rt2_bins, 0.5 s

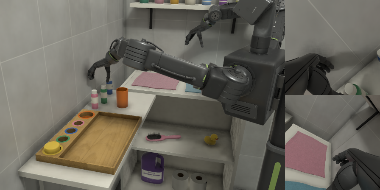R 482 -333 234, 0 0 -100, 100 0 0, 81, tips 13 -10 103, 18 89 104, 3 90 105, -11 90 102, -24 88 86. L 681 208 128, 12 6 -99, -90 -41 -14, 61, tips 13 -2 105, 18 -76 105, 3 -76 105, -10 -76 102, -23 -78 91. Base. Camera -192 1007 538, 56 -73 -39, -79 -62 2

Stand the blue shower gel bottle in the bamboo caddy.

0 128 127 128 128 128 128 0 128 128 128 128 128 128 128 128 128 128 128 128 128 128 128 162 57 123 129 125 128 61 128 128 128 128 128 128 128 128 128 128 128 128 128 128 128 128 128 128
